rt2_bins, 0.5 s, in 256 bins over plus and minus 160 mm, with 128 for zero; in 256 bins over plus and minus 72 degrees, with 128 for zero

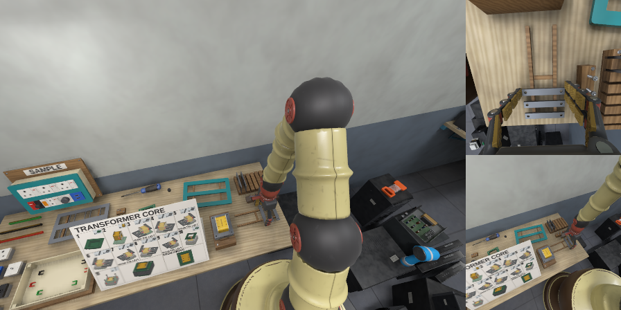R 412 -59 783, 0 0 -100, 100 2 0, 96. Base. Camera 53 173 1669, 64 -15 -75, -22 -97 0

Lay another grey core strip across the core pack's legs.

0 127 132 149 128 128 128 78 128 128 128
